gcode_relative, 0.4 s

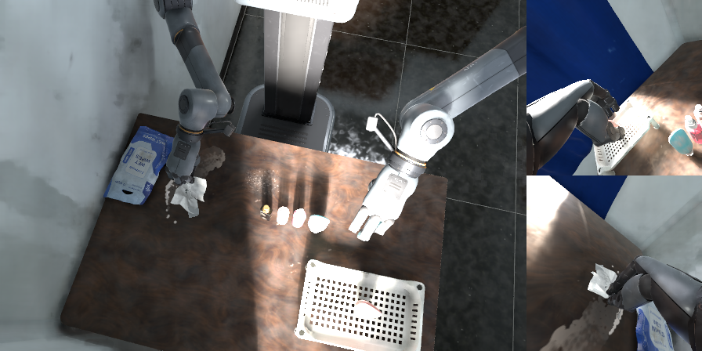R 474 -182 38, 10 -5 -99, 97 -20 11, 0, tips 14 39 124, 24 50 125, 6 49 125, -13 48 121. L 542 243 251, 26 -6 -96, -93 25 -26, 30, tips 17 -23 123, 26 -70 124, 6 -70 125, -13 -40 66. Camera 762 92 1019, -33 -8 -94, -23 97 0

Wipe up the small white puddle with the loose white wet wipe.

T1 G91 G1 X-25.2 Y1.4 Z-14.8 A0.0 B0.0 C-0.5 S0.0
T2 G91 G1 X0.0 Y0.0 Z0.0 A0.0 B0.0 C0.0 S30.7
